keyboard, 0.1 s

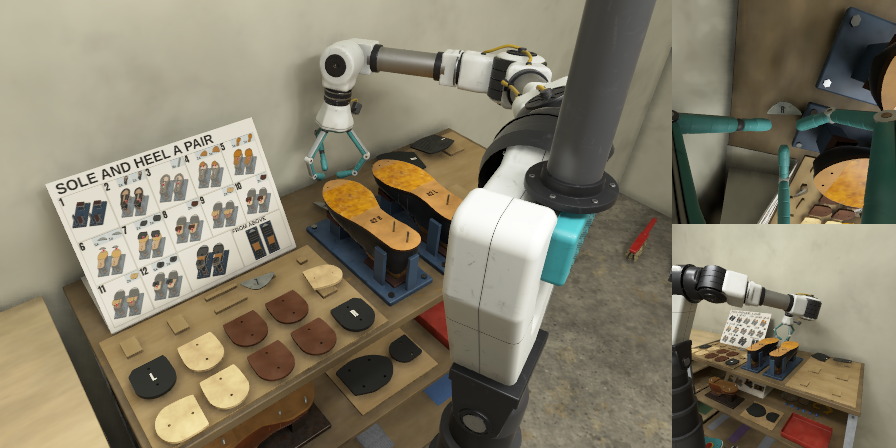R -22 749 1097, -11 99 -11, 38 -6 -92, 36, tips 0 -25 167, 21 12 167, -22 12 167. Base. Camera 823, 0 62 78, 100 0 0

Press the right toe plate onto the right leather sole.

> f5
